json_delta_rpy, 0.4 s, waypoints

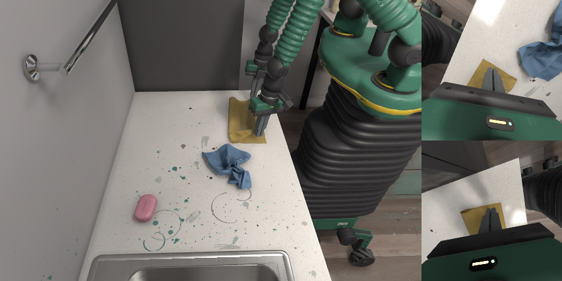R 429 -97 956, 12 0 -99, -99 6 -12, 2. L 445 155 956, 12 0 -99, 94 33 11, 2. Base. Camera 643 957 1642, -2 -74 -67, -100 3 0

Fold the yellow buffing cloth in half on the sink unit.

{"right": {"position": {"x": -22.6, "y": 2.1, "z": -22.4}, "rotation": {"roll": 0.0, "pitch": 0.1, "yaw": -0.5}, "grip": 0.00}, "left": {"position": {"x": -21.2, "y": 1.8, "z": -22.0}, "rotation": {"roll": -0.5, "pitch": -0.1, "yaw": 1.6}, "grip": 0.01}, "base": {"forward": 0.1, "left": 0.0, "turn_left": 0.0}}
